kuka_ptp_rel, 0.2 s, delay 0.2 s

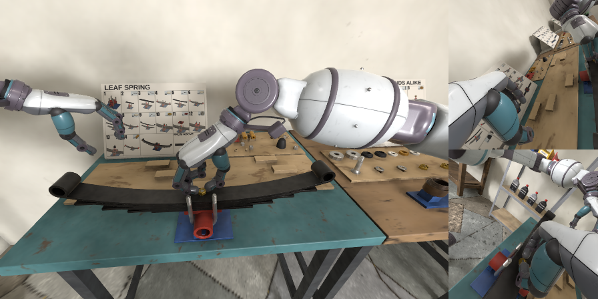R joints 128 42 -81 117 116 -62 -32, 576 27 100, -2 7 -100, -22 97 7, 3, tips 24 41 133, 27 74 135, 9 55 81. L joints -24 105 71 110 116 -46 -20, 719 298 169, 17 -20 -97, -63 73 -26, 57, tips 21 -19 153, 30 -97 155, 6 -96 155. Torso joints 276. Base. Head -4 31. Camera 269 -6 398, 85 -6 -52, -7 -100 0

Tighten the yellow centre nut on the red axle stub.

R: PTP_REL {A1 1.96, A2 1.18, A3 -1.83, A4 2.80, A5 -6.32, A6 2.82, A7 11.59}
R: GRIP(0.0)
R: SET_thumb({thumb_x -0.2, thumb_y 0.9, thumb_z -1.0})
R: SET_index({index_x -0.4, index_y -1.0, index_z -1.0})
L: GRIP(56.7)
